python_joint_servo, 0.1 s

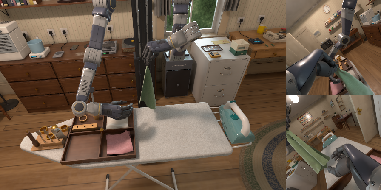R joints 24 44 -29 20 89 -100 -46, 459 -134 1047, -68 65 -34, 69 72 0, 28, tips 15 25 124, 21 68 125, 4 68 125, -12 69 122, -28 71 109. L joints -14 26 10 103 64 -109 -52, 381 -16 1246, -8 -42 -90, 3 90 -43, 0, tips 13 -42 124, 22 -48 125, 4 -49 126, -13 -47 122, -28 -49 109. Torso joints 838. Base. Camera 1123 -77 1649, -77 3 -64, 8 100 -5
right.servo_j([0.420, 0.766, -0.510, 0.345, 1.548, -1.746, -0.796])
right.gripper.move(0.028)
right.move_thumb(0.015, 0.025, 0.124)
right.move_index(0.021, 0.068, 0.125)
right.move_middle(0.004, 0.068, 0.125)
right.move_ring(-0.012, 0.069, 0.122)
right.move_little(-0.028, 0.071, 0.109)
left.servo_j([-0.246, 0.460, 0.174, 1.798, 1.121, -1.911, -0.906])
left.gripper.move(0.000)
left.move_thumb(0.013, -0.042, 0.124)
left.move_index(0.022, -0.048, 0.125)
left.move_middle(0.004, -0.049, 0.126)
left.move_ring(-0.013, -0.047, 0.122)
left.move_little(-0.028, -0.049, 0.109)
torso.move(0.838)
base.move(0.000, 0.000, 0.000)

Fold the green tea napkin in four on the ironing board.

right.servo_j([0.393, 0.778, -0.509, 0.319, 1.549, -1.745, -0.812])
right.move_index(0.021, 0.069, 0.126)
right.move_ring(-0.012, 0.068, 0.122)
right.move_little(-0.028, 0.070, 0.109)
left.move_thumb(0.017, -0.060, 0.117)
left.move_index(0.020, -0.037, 0.120)
left.move_middle(0.004, -0.042, 0.123)
left.move_ring(-0.012, -0.048, 0.122)
left.move_little(-0.028, -0.050, 0.109)
